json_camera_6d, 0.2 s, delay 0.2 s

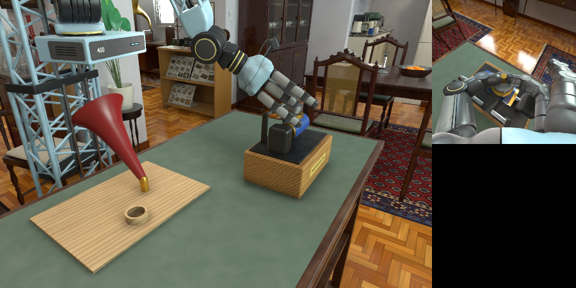R 218 -117 792, 85 51 15, -8 40 -91, 6, tips 0 -16 157, 30 94 176, 0 13 160, -30 94 176. Base. Camera 446, -1 -91 -41
{"arm": {"position": [0.218, -0.117, 0.792], "rotation": [0.522, -0.762, -0.384, -0.080, 0.404, -0.911], "gripper": 0.006, "thumb": [0.000, -0.016, 0.157], "index": [0.030, 0.094, 0.176], "middle": [0.000, 0.013, 0.160], "ring": [-0.030, 0.094, 0.176]}, "base": [0.000, 0.000, 0.000]}

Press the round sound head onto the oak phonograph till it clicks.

{"arm": {"position": [0.218, -0.108, 0.796], "rotation": [0.522, -0.762, -0.383, -0.080, 0.403, -0.912], "gripper": 0.000, "thumb": [0.000, -0.005, 0.151], "index": [0.030, 0.094, 0.177], "middle": [0.000, -0.006, 0.148], "ring": [-0.030, 0.094, 0.176]}, "base": [0.000, 0.000, 0.000]}
